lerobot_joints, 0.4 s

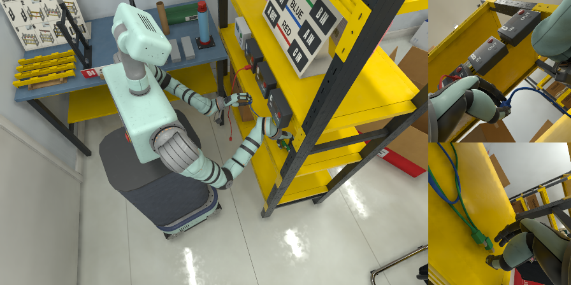R joints 26 12 -12 95 10 -98 57, 543 -255 793, 2 -30 -95, 96 -25 10, 28, tips 13 19 104, 18 60 105, 3 60 105. L joints 28 26 -60 107 89 55 -95, 476 -18 917, 85 -37 -38, -35 15 -93, 9, tips 14 -30 104, 18 -52 105, 4 -52 105. Torso joints 245. Base. Camera 9 -619 1829, 21 46 -86, 88 -48 -5
{"right_j1.pos": 25.8, "right_j2.pos": 11.8, "right_j3.pos": -12.1, "right_j4.pos": 95.1, "right_j5.pos": 9.9, "right_j6.pos": -97.6, "right_j7.pos": 57.3, "right_grip.pos": 35, "right_thumb_x.pos": 12.6, "right_thumb_y.pos": 19.1, "right_thumb_z.pos": 104.4, "right_index_x.pos": 17.7, "right_index_y.pos": 59.6, "right_index_z.pos": 105.4, "right_middle_x.pos": 3.4, "right_middle_y.pos": 60.1, "right_middle_z.pos": 104.8, "left_j1.pos": 28.3, "left_j2.pos": 25.7, "left_j3.pos": -60.0, "left_j4.pos": 107.2, "left_j5.pos": 88.7, "left_j6.pos": 54.8, "left_j7.pos": -95.0, "left_grip.pos": 11, "left_thumb_x.pos": 13.9, "left_thumb_y.pos": -30.1, "left_thumb_z.pos": 103.7, "left_index_x.pos": 17.8, "left_index_y.pos": -51.7, "left_index_z.pos": 105.2, "left_middle_x.pos": 3.7, "left_middle_y.pos": -52.0, "left_middle_z.pos": 105.3, "t1.pos": 244.6, "forward.pos": 0.0, "left.pos": 0.0, "turn_left.pos": 0.0}

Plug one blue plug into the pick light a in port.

{"right_j1.pos": 33.0, "right_j2.pos": 13.0, "right_j3.pos": -12.4, "right_j4.pos": 84.4, "right_j5.pos": 13.6, "right_j6.pos": -102.0, "right_j7.pos": 59.9, "right_grip.pos": 34, "right_thumb_x.pos": 12.4, "right_thumb_y.pos": 19.1, "right_thumb_z.pos": 104.4, "right_index_x.pos": 17.8, "right_index_y.pos": 58.8, "right_index_z.pos": 105.0, "right_middle_x.pos": 3.4, "right_middle_y.pos": 60.5, "right_middle_z.pos": 104.9, "left_j1.pos": 28.3, "left_j2.pos": 25.8, "left_j3.pos": -60.0, "left_j4.pos": 107.1, "left_j5.pos": 88.5, "left_j6.pos": 54.8, "left_j7.pos": -94.8, "left_grip.pos": 0, "left_thumb_x.pos": 14.3, "left_thumb_y.pos": -41.1, "left_thumb_z.pos": 99.7, "left_index_x.pos": 17.8, "left_index_y.pos": -43.7, "left_index_z.pos": 103.1, "left_middle_x.pos": 3.3, "left_middle_y.pos": -48.7, "left_middle_z.pos": 103.3, "t1.pos": 245.2, "forward.pos": -0.1, "left.pos": 0.1, "turn_left.pos": 0.0}
